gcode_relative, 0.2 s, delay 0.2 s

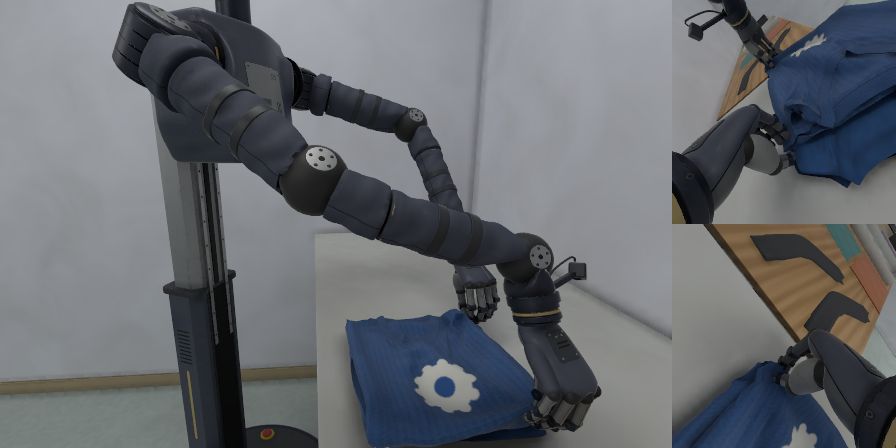R 659 -173 68, -17 18 -97, 66 -71 -24, 3, tips 16 34 125, 21 52 126, 7 52 126, -13 48 122, -28 49 109. L 546 113 55, 6 -12 -99, -45 88 -14, 20, tips 15 -30 125, 21 -66 125, 4 -64 126, -13 -64 122, -27 -66 109. Base. Camera 541 -675 447, -36 90 -23, 93 37 -2

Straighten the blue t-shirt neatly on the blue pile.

T1 G91 G1 X0.0 Y0.0 Z0.0 A0.0 B0.0 C0.0 S0.0
T2 G91 G1 X0.4 Y-1.0 Z0.2 A0.0 B0.0 C0.0 S4.3
T2 M100 (thumb) 0.1 -3.1 0.0
T2 M100 (index) -0.1 2.4 0.1
T2 M100 (middle) 0.0 3.5 0.1
T2 M100 (ring) 0.0 3.6 0.1
T2 M100 (little) -0.1 3.4 0.0
